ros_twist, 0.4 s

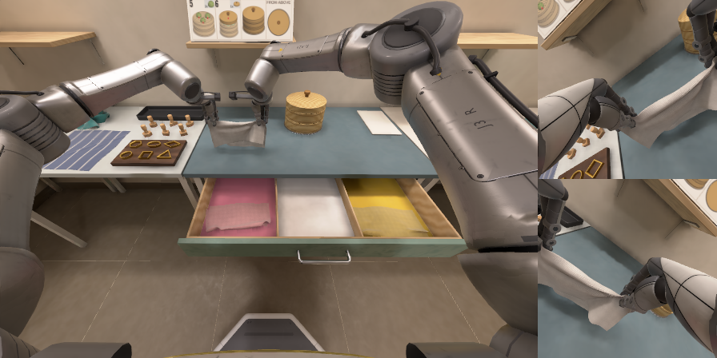R 804 40 945, 12 0 -99, 99 0 12, 0, tips 18 46 135, 22 61 137, 5 59 135, -11 52 131. L 805 224 942, 12 0 -99, -99 0 -12, 0, tips 18 -47 135, 28 -57 137, 6 -57 137, -11 -51 132. Base. Head 0 46. Camera 137 2 1304, 69 0 -72, 0 -100 0

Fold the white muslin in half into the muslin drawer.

right_twist: {linear: {x: -0.061, y: -0.065, z: 0.009}, angular: {x: 0.01, y: -0.04, z: 0.00}}
right_gripper: {position: 0.000}
right_thumb: {thumb_x: 0.000, thumb_y: 0.000, thumb_z: 0.000}
right_index: {index_x: 0.000, index_y: 0.000, index_z: 0.000}
right_middle: {middle_x: 0.000, middle_y: 0.000, middle_z: 0.000}
right_ring: {ring_x: 0.000, ring_y: 0.000, ring_z: 0.000}
left_twist: {linear: {x: -0.065, y: -0.061, z: 0.012}, angular: {x: 0.00, y: -0.03, z: 0.00}}
left_gripper: {position: 0.000}
left_thumb: {thumb_x: 0.000, thumb_y: -0.002, thumb_z: 0.000}
left_index: {index_x: 0.000, index_y: 0.000, index_z: 0.000}
left_middle: {middle_x: 0.000, middle_y: 0.000, middle_z: 0.000}
left_ring: {ring_x: 0.000, ring_y: 0.000, ring_z: 0.000}
cmd_vel: {linear: {x: 0.000, y: 0.000}, angular: {z: 0.000}}
head: {pan: 0.00, tilt: 0.00}
